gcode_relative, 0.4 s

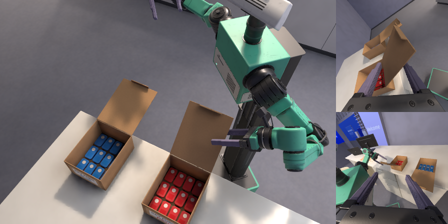R 321 -148 401, 9 91 -41, 91 -24 -33, 80. L 270 273 198, 66 -54 -53, -75 -54 -39, 61. Camera 565 672 1017, -16 -55 -82, -96 29 -1

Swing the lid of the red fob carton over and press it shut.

T1 G91 G1 X0.4 Y0.4 Z0.0
T2 G91 G1 X28.7 Y34.0 Z33.6 A-8.1 B7.8 C11.2 S61.0
